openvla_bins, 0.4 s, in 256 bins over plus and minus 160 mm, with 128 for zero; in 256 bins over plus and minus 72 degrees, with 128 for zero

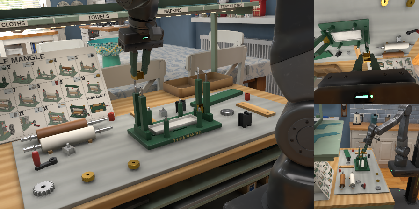R -50 -96 823, -9 81 58, -87 21 -44, 22. Base. Camera 1184, -7 -94 -32

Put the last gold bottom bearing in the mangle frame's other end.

127 147 134 128 128 128 33 128 128 128
